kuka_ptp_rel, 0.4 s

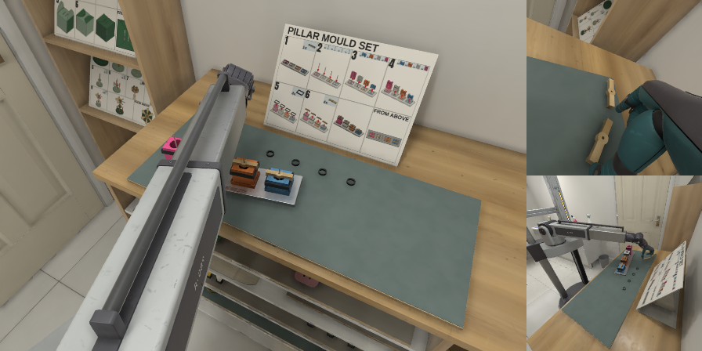R joints -39 81 264 24 -51 -42, 646 573 47, 0 0 -100, 34 94 0, 50, tips 15 0 122, 15 95 121, 7 36 87, -9 31 78, -18 32 70. Torso joints 708. Base. Camera 158 -107 710, 46 49 -74, 70 -71 -3

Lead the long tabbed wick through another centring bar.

PTP_REL {A1 0.10, A2 -1.29, A3 2.9, A4 0.50, A5 1.14, A6 -0.81}
GRIP(34.9)
SET_thumb({thumb_x 0.9, thumb_y 11.4, thumb_z 0.0})
SET_index({index_x 0.4, index_y -11.5, index_z 2.4})
